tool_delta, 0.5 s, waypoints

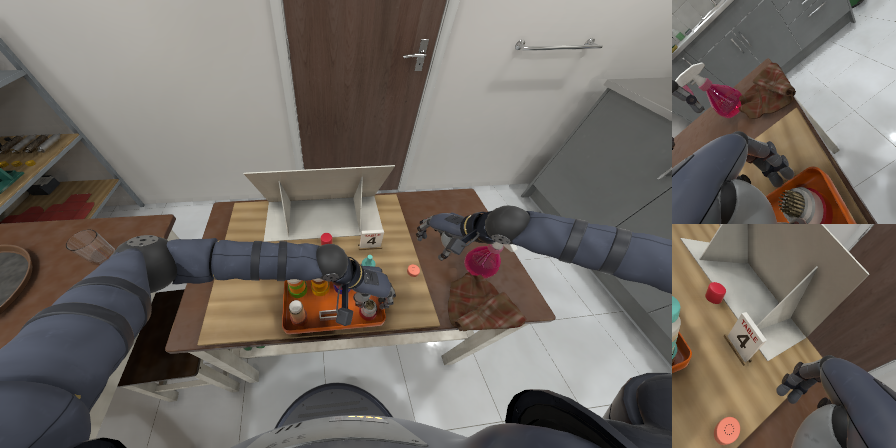R 261 551 378, 0 100 0, -47 0 88, 59, tips 15 10 124, 24 84 125, 7 84 125, -10 40 66, -21 39 60. L 92 617 245, 0 100 0, -100 0 -9, 39, tips 15 -20 125, 24 -73 125, 7 -74 126, -10 -41 63, -22 -39 58. Base. Camera 702, 0 77 64, 100 0 0

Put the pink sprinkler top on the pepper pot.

R508502518501500513498t500501500i500499500m500498500l500500500 L500500450500500500501t500500500i500500500m500500500r500501502l500500501 B499500500
